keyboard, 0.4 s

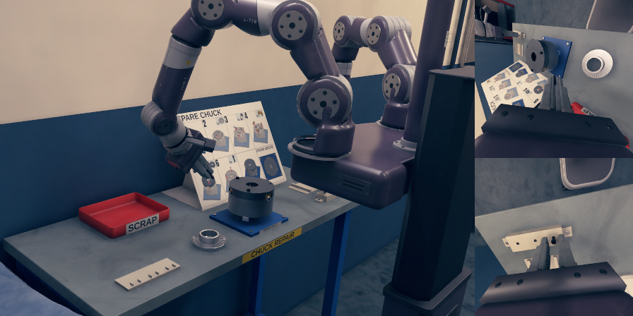R 332 568 1551, 0 100 0, -67 0 -74, 20. L -49 425 1204, 47 71 53, -47 70 -53, 4. Base. Camera 616, 2 30 95, 100 -7 0

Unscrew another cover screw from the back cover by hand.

R> a21 r39 s13 e8 L> x4
